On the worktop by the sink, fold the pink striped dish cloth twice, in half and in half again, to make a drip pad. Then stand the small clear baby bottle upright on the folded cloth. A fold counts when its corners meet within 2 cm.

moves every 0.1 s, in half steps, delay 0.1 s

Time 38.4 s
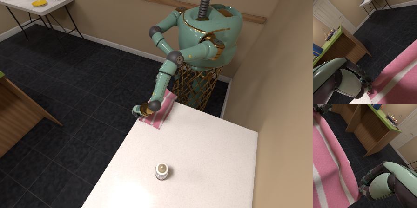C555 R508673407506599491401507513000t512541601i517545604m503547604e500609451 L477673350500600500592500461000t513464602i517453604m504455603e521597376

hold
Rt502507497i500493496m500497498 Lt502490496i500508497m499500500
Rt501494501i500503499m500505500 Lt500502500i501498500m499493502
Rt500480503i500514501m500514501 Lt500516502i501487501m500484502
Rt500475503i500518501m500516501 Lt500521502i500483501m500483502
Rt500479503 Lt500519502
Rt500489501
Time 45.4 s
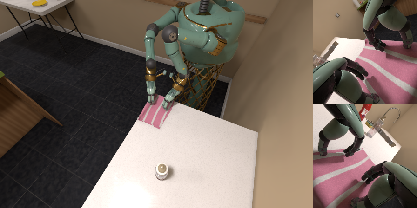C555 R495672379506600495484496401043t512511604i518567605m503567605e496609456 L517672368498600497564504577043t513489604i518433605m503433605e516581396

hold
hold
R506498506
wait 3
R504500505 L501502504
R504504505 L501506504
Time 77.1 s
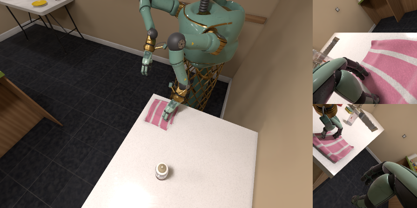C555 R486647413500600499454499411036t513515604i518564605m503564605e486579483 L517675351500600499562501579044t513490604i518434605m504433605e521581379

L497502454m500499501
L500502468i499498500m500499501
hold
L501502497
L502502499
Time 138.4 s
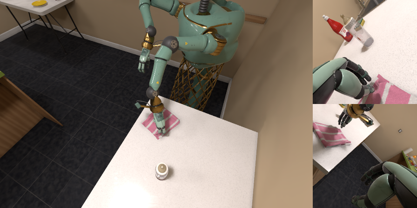C555 R483645415500600500449500414036t513515604i518564605m503564605e487578485 L503666327499600502462498592014t513474604i518447605m504447605e516587387

L502502499498532501500
L503502501498534501500
L503504501500534500500
L502504499500534500500
L502504499500536500500
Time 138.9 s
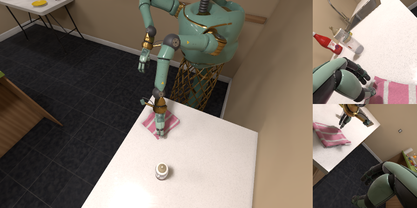C555 R484645415500600500449500414036t513515604i518564605m503564605e487578485 L503667326500600502489498599017t513475604i517446605m504446605e517585386

L502502499500536500500
L504502499501534502500
L504504499499534503500
L502504499498534501500
L502504499500534500500
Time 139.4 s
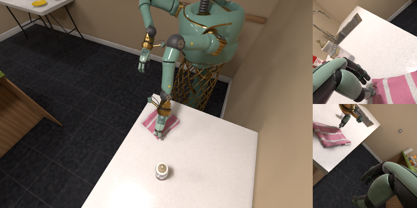C555 R484645415500600500449500414036t513515604i518564605m503564605e487578485 L503668325500600501523499597017t513476604i517446605m504446605e520582380

L502502499500534500500
L502502499500534500500
L502504499498534501500
L502504499498534501500
L503504501500534500500
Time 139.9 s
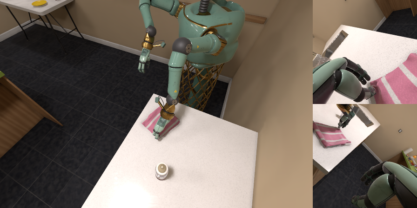C555 R484645415500600500449500414036t513515604i518564605m503564605e487578486 L503670324500600501553499585017t513476604i517446605m504446605e525581372

L503502501500532500500
L503502501500528500500
L503502501500522500500
L503500501500516500500
hold
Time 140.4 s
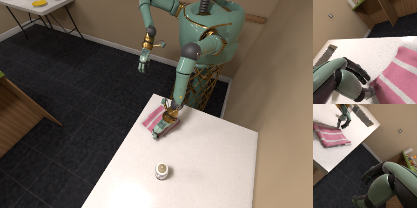C555 R484645415500600500449500414036t513515604i518564605m503564605e487578486 L503671323501600501573499568017t513476604i517446605m504446605e533580364

hold
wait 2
L502500506
L503500508
hold
hold
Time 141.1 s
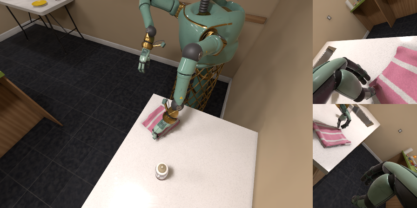C555 R484645415500600500449500414036t513515604i518564605m503564605e487578486 L503671323501600501574499567017t513476604i517446605m504446605e534580363

hold
L501502504
L501506502
L501510502
L501512504e492518501
L502510506
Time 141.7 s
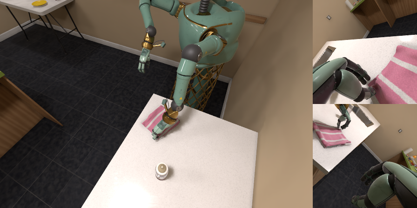C555 R484645415500600500449500414036t513515604i518564605m503564605e487578486 L502672323501600501574499567017t513476604i517446605m504446605e533582363

L502508506
L501508504
L503508503
L504508505
L502508506
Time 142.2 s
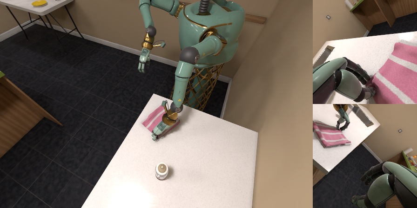C555 R484645415500600500449500414036t513515604i518564605m503564605e487578486 L502675323501600501574499567017t513475604i517446605m504446605e532585363

L501498504t499501500
L503498501
hold
hold
hold
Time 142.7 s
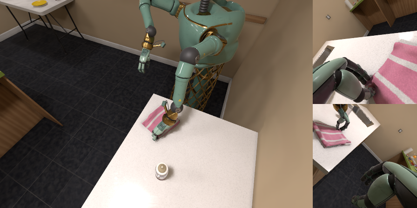C555 R483645415500600500449500414036t513515604i518564605m503564605e487578485 L502675323501600501574499567017t513476604i517446605m504446605e532585363

hold
Li500499500
L501502504t501494499i500503500m500502500
L501506504t500499500i501500500m500501500
L501506504t501494498i500504499m500502499
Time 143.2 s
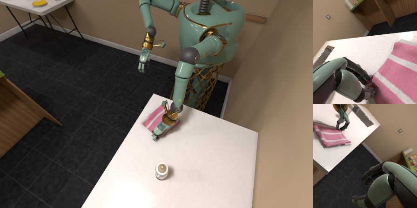C555 R484645415500600500449500414036t513515604i518564605m503564605e487578486 L502675323501600501574499567015t513474604i517447605m504447605e532585363

L501508504t501490498i500506499m500503499
Lt501493498i500504499
Lt501494499i500503499
Lt501490497i500506498m500504499
Lt501490497i499506498m500504499
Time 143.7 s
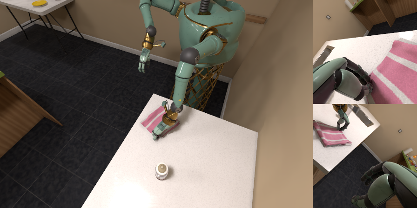C555 R484645415500600500449500414036t513515604i518564605m503564605e486578485 L502675323501600501574499567001t513465602i518453603m504450604e532586363

L503504501t501490496i499507498m500504499
Lt502489496i499508497m500504499
L505504502
L505506502i500509497m500503499
Lt502488495m500503499
hold
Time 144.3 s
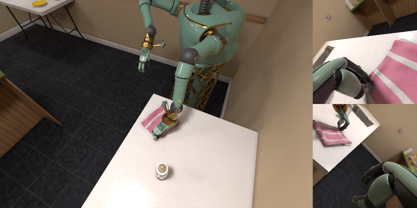C555 R484645415500600500449500414036t513515604i518564605m503564605e487578485 L502676323500600500574499567000t513464602i517453604m503454603e532586363

L503506503i500510496m500503499
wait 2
L501498504500500500500t502488495m501503499
L504490505
L506482506
L510474511t502488495m500504499
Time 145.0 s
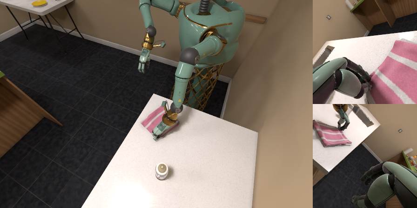C555 R483645415500600500449500414036t513515604i518564605m503564605e487578485 L502675323500600501574499567000t513463602i519454604m504454604e532585363

L513470514
L514470516
L512474515i498510496
L507486508t502487494m500504498
hold
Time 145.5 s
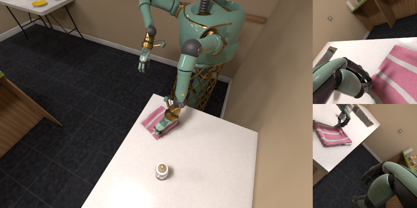C555 R484645415500600500449500414036t513515604i518564605m503564605e487578486 L505668325500600500574500567000t513463602i519454604m504455604e533577365

L501500504i499511496
hold
hold
L497510499
L494524494
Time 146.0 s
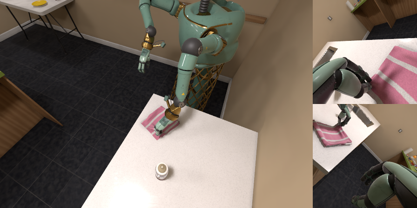C555 R484645415500600500449500414036t513515604i518564605m503564605e487578486 L505668325500600501574499567000t512464602i518454604m503455604e533578365

L494530494
L495528498
L498518501t502493497i499506497m500500499
Lt501505501i499496500m500493501
Lt500514502i500490501m500489501
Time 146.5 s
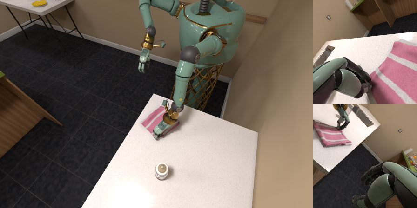C555 R483645415500600500449500414036t513515604i518564605m503564605e487578486 L503674323501600501574499567000t512464602i518454604m503455604e532584363

Lt500515502i500489501m500489501
Lm500493501
Li500497500
Lt500501500
L501496504t500504500i500497500m500497500
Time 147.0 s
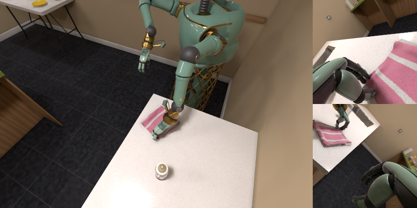C555 R484645415500600500449500414036t513515604i518564605m503564605e487578486 L503674323500600500574499567023t512478604i518443605m503443605e532584363

L501482504t500510500i500490500m500490500
L501468504
L499474504500488500500
L500488506500476500500
L496496508498468501500
